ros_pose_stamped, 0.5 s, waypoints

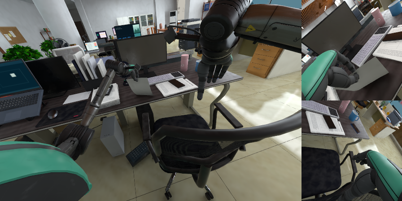R 529 70 1023, 0 0 -100, 100 0 0, 96, tips 15 -12 123, 21 106 124, 4 106 125, -13 107 122, -28 104 102. L 658 482 934, 34 10 -94, -90 -27 -35, 25, tips 20 -39 124, 21 -52 123, 4 -106 125, -13 -107 122, -28 -105 102. Camera 180 48 1221, 65 47 -60, 50 -86 -12
right_pose: {position: {x: 0.5285, y: 0.0699, z: 1.0233}, orientation: {x: 0.707, y: 0.707, z: 0.000, w: 0.000}}
right_gripper: {position: 0.0960}
right_thumb: {thumb_x: 0.0149, thumb_y: -0.0120, thumb_z: 0.1231}
right_index: {index_x: 0.0211, index_y: 0.1056, index_z: 0.1242}
right_middle: {middle_x: 0.0039, middle_y: 0.1063, middle_z: 0.1253}
right_ring: {ring_x: -0.0126, ring_y: 0.1067, ring_z: 0.1216}
right_little: {little_x: -0.0282, little_y: 0.1043, little_z: 0.1022}
left_pose: {position: {x: 0.6585, y: 0.4815, z: 0.9341}, orientation: {x: -0.791, y: 0.586, z: -0.107, w: 0.143}}
left_gripper: {position: 0.0252}
left_thumb: {thumb_x: 0.0204, thumb_y: -0.0389, thumb_z: 0.1245}
left_index: {index_x: 0.0207, index_y: -0.0520, index_z: 0.1233}
left_middle: {middle_x: 0.0040, middle_y: -0.1061, middle_z: 0.1252}
left_ring: {ring_x: -0.0126, ring_y: -0.1067, ring_z: 0.1217}
left_little: {little_x: -0.0284, little_y: -0.1046, little_z: 0.1021}

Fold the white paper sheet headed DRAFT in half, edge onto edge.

right_pose: {position: {x: 0.5285, y: 0.0699, z: 1.0233}, orientation: {x: 0.707, y: 0.708, z: 0.000, w: 0.000}}
left_pose: {position: {x: 0.7129, y: 0.4973, z: 0.9414}, orientation: {x: -0.786, y: 0.584, z: -0.121, w: 0.164}}
left_gripper: {position: 0.0100}
left_thumb: {thumb_x: 0.0205, thumb_y: -0.0424, thumb_z: 0.1231}
left_index: {index_x: 0.0200, index_y: -0.0471, index_z: 0.1207}
left_middle: {middle_x: 0.0041, middle_y: -0.1067, middle_z: 0.1249}
left_ring: {ring_x: -0.0125, ring_y: -0.1067, ring_z: 0.1217}
left_little: {little_x: -0.0279, little_y: -0.1041, little_z: 0.1026}
